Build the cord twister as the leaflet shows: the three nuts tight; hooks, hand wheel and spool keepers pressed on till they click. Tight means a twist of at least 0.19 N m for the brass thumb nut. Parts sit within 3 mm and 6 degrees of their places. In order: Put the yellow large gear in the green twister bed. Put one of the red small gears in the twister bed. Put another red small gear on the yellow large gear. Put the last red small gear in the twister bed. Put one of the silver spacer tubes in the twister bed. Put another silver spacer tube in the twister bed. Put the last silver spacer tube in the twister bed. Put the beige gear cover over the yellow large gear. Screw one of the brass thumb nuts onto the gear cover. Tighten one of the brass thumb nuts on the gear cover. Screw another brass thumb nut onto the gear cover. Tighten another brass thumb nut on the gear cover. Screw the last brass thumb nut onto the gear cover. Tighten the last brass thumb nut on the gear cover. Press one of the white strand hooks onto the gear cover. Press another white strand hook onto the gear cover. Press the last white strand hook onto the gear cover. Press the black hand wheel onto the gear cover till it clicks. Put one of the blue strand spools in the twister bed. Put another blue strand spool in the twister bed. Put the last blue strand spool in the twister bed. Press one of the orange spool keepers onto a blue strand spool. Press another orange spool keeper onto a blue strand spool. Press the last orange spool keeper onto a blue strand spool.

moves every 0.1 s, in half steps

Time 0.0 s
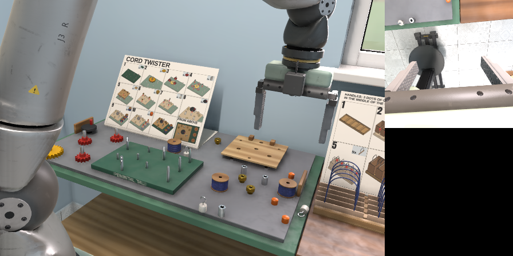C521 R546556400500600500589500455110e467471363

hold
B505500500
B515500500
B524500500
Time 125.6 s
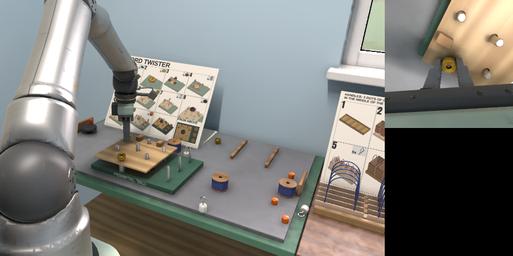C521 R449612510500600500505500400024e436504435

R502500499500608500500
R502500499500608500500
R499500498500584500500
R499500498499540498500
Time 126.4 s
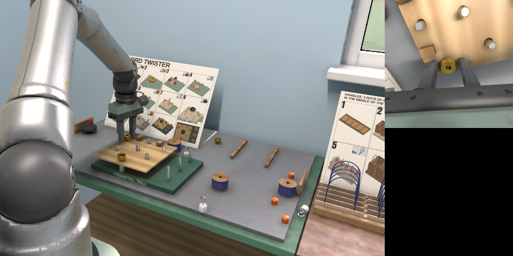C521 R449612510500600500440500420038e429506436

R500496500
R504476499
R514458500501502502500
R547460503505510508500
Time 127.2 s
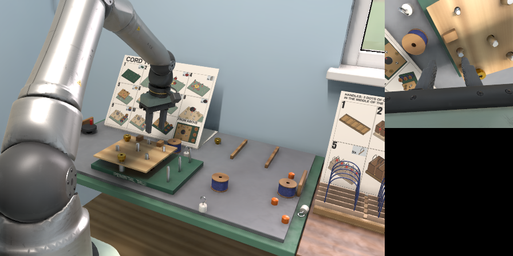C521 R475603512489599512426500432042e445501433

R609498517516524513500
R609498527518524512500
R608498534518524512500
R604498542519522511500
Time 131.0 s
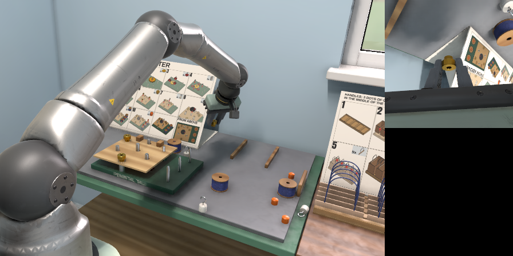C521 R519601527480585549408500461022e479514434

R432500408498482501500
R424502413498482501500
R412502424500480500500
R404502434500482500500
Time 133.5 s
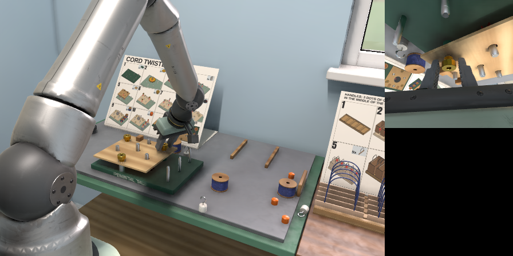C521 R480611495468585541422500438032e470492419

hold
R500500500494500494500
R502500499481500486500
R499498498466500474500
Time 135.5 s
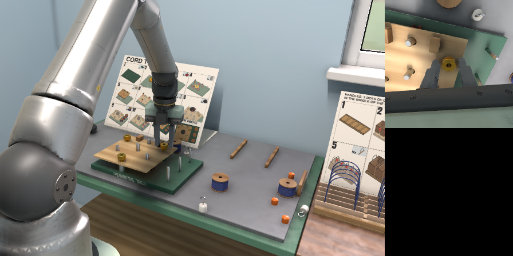C521 R481609495501600500600499493032e463495425

R502502499498396501500
R500500500500396500500
R497500499500394500500
R500500500500394500500
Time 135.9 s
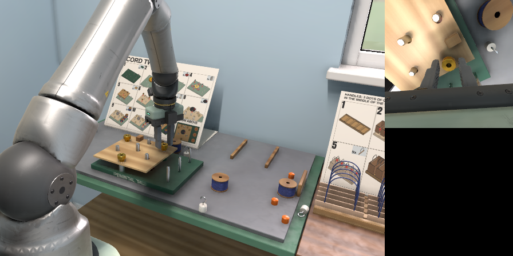C521 R481609494500600500573500569032e471496423

R500500500500394500500
R500500500500396500500
R500500500500396500500
R500500500500394500500
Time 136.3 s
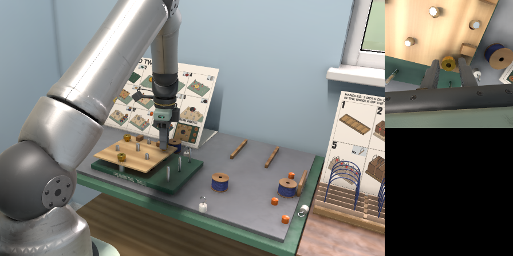C521 R481609495500600500500500600032e479498421

R500500500500394500500
R500502500500394500500
R500500500500396500500
R500500500500420500500
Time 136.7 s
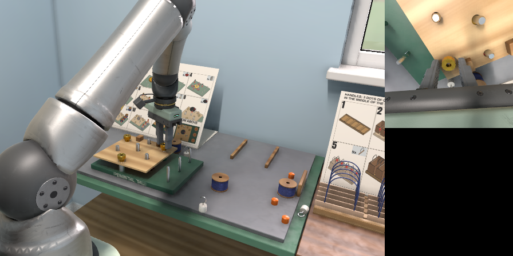C521 R481609495500600500429500570032e487501419

R500500500500462500500
R500500500500492500468
hold
hold
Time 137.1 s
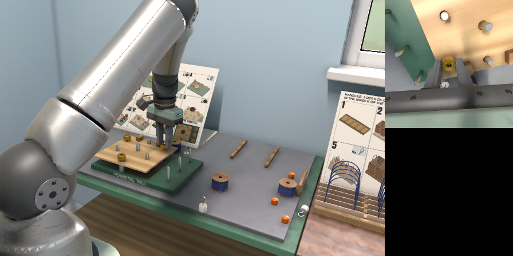C521 R481609495500600500422500563024e488502418

hold
R500500500500524500500
R500500500500566500500
R500500500500592500500
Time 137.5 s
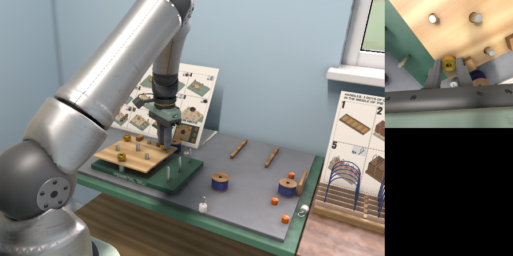C521 R481609494500600500448500585024e486501419

R500500500500600500500
R500500500500602500500
R500500500500600500500
R500500500500600500500
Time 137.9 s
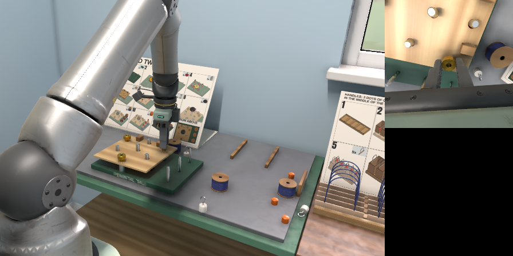C521 R481609494500600500523500597024e479498421

R500500500500600500500
R500500500500602500500
R500500500500600500500
R500500500500600500500
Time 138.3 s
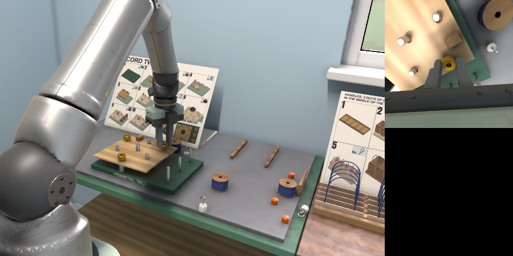C521 R481609494500600500585500553024e471496423

R501500502500602500500
R501500502499602498500
R501500502499600498500
R501500502502600499500
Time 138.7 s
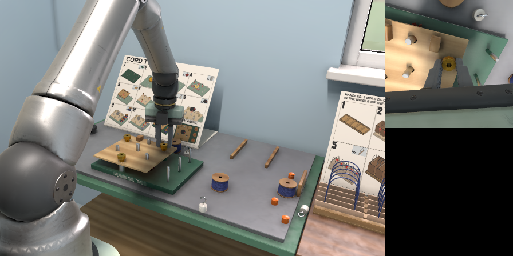C521 R481609494500600500597500477024e464496425

R501500502502600499500
R501500502500602500500
R501500502500602500500
R501500502502600499500
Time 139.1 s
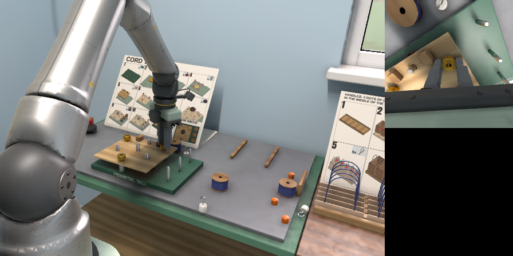C521 R481609494500600500553500415024e457496427

R501502502502600499500
R501502502500602500500
R501502502500602500500
R503502501500600500500
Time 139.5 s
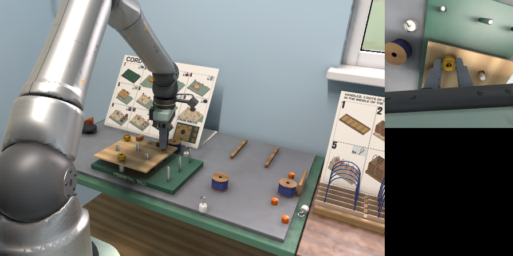C521 R481609494500600500477500403024e450497429

R503502501499600498500
R502502499499600498500
R500502500500600500500
R500502500500602500500
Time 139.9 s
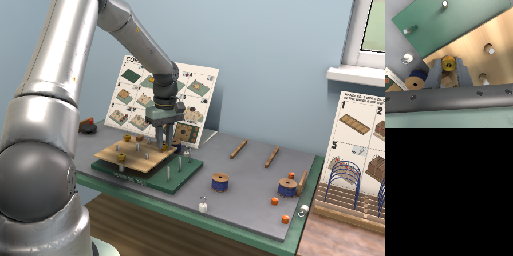C521 R481610495499600500415500447024e442499431

R502502499499602498500
R500500500499576498500
R500500500500536500500
hold
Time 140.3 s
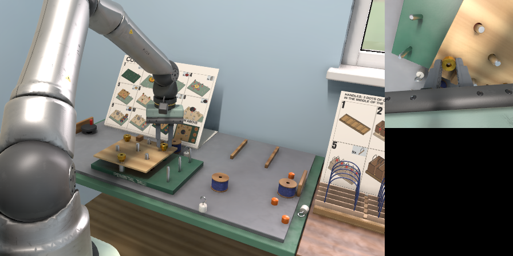C521 R481610495500600500400500490024e437501433

hold
R500500500500498500515
R500500500500500500505
R500500500500498500500
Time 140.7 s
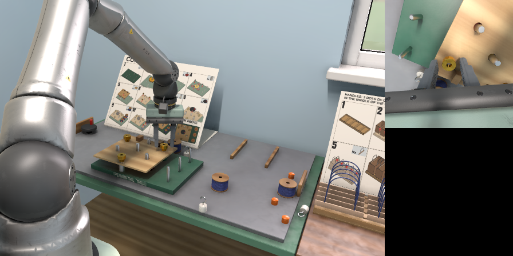C521 R481610495500600500400500490028e437501433

R500500500500484500500
R500500500500464500500
R502498499500434500500
R500498500500408500500
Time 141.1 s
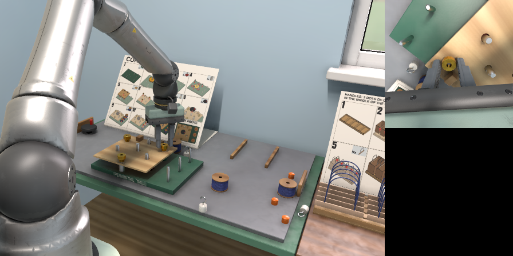C521 R481609494500600500412500453029e440500432

R500500500500398500500
R500500500500394500500
R500500500500394500500
R500500500500394500500
